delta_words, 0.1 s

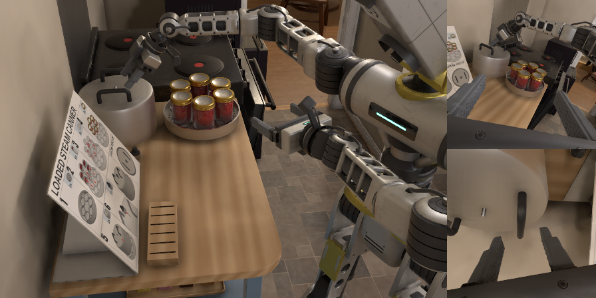R -282 674 1292, -65 76 -9, 33 18 -93, 50. L 120 564 907, -50 13 85, 86 -4 51, 94. Base. Camera 891, 0 59 81, 100 -1 0

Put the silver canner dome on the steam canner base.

R left 25 down 5 near 3 tipnear 8 cw 9 tipleft 2 L right 0 B500500500
